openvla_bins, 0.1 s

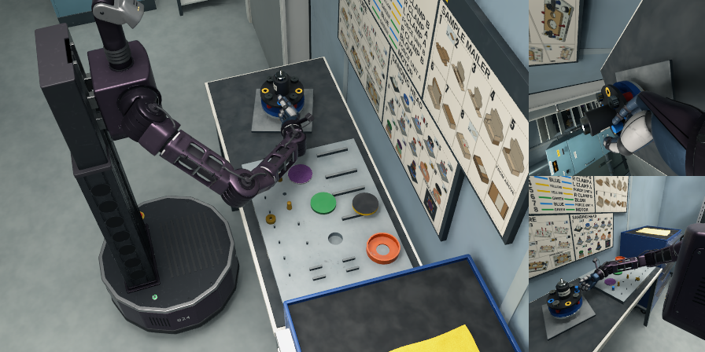R 59 -244 2039, -46 -85 26, 40 6 92, 13, tips 12 20 104, 13 56 105, 5 36 62, -9 34 56, -18 33 50. Base. Camera 1577, -7 -62 -78

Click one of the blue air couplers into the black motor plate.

128 129 127 138 122 135 47 128 128 128 128 128 128 128 128 128 128 128 128 128 128 128 128 128 128
